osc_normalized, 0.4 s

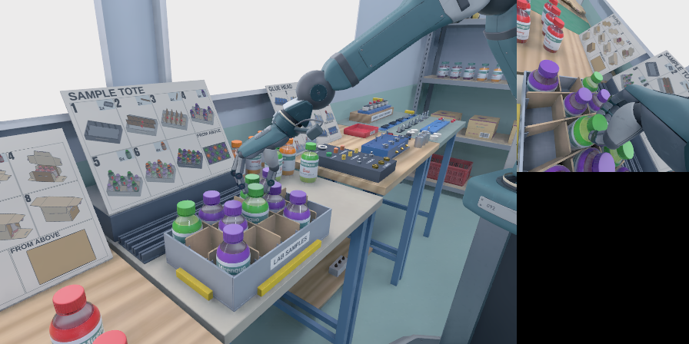R 609 -268 125, 0 0 -100, 89 -46 0, 28, tips 15 24 124, 22 68 126, 4 67 125. Base. Camera 888 293 412, -42 -83 -37, -90 44 3

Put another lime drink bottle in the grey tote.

[0.000, 0.001, -0.063, 0.000, 0.000, 0.000, 0.72, 0.000, 0.000, 0.000, 0.000, 0.000, 0.000, 0.000, 0.000, 0.000, 0.000, 0.000, 0.000]
